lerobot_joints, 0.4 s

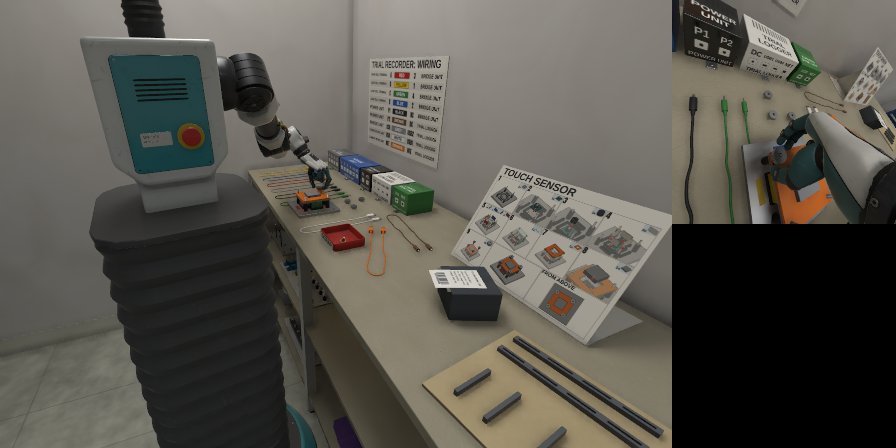R joints 50 24 27 -18 -96 116, 453 -567 79, 0 0 -100, -72 -69 0, 31, tips 15 23 124, 24 70 125, 6 70 125, -10 41 65, -21 39 59. Torso joints 458. Base. Camera -815 46 534, 80 -44 -41, -48 -88 -1
{"j1.pos": 49.7, "j2.pos": 23.9, "j3.pos": 26.9, "j4.pos": -18.1, "j5.pos": -95.8, "j6.pos": 116.0, "grip.pos": 33, "thumb_x.pos": 14.5, "thumb_y.pos": 23.5, "thumb_z.pos": 124.4, "index_x.pos": 24.0, "index_y.pos": 69.6, "index_z.pos": 125.4, "middle_x.pos": 6.4, "middle_y.pos": 69.9, "middle_z.pos": 125.3, "ring_x.pos": -9.9, "ring_y.pos": 40.5, "ring_z.pos": 65.4, "little_x.pos": -21.3, "little_y.pos": 38.7, "little_z.pos": 59.0, "t1.pos": 457.8, "forward.pos": 0.0, "left.pos": 0.0, "turn_left.pos": 0.0}

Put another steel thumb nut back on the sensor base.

{"j1.pos": 41.3, "j2.pos": 25.3, "j3.pos": 45.2, "j4.pos": -16.8, "j5.pos": -100.4, "j6.pos": 105.0, "grip.pos": 33, "thumb_x.pos": 14.0, "thumb_y.pos": 23.8, "thumb_z.pos": 124.5, "index_x.pos": 24.0, "index_y.pos": 70.0, "index_z.pos": 126.0, "middle_x.pos": 6.5, "middle_y.pos": 69.9, "middle_z.pos": 125.6, "ring_x.pos": -9.9, "ring_y.pos": 40.0, "ring_z.pos": 65.7, "little_x.pos": -21.0, "little_y.pos": 38.8, "little_z.pos": 59.4, "t1.pos": 457.8, "forward.pos": -0.1, "left.pos": 0.1, "turn_left.pos": 0.0}
